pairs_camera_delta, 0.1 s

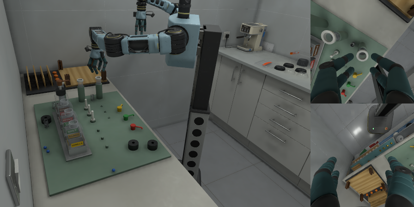R -100 -497 1629, -6 88 48, -14 47 -87, 112, tips 19 -66 131, 19 66 131, -19 66 131, -19 -66 131. L -346 -202 1429, -7 88 48, 53 -38 76, 38, tips 19 27 131, 19 -27 131, -19 -27 131, -19 27 131. Base. Camera 736, 6 -87 -48

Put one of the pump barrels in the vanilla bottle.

R: rotation rx=+0.1 ry=+0.0 rz=+0.0 | L: position x=-1 y=+4 z=+2 grip=+1 thumb thumb_x=+0 thumb_y=+0 thumb_z=+0 index index_x=+0 index_y=-1 index_z=+0 middle middle_x=+0 middle_y=-1 middle_z=+0 | base forward=+0 left=+0 turn_left=+0.0
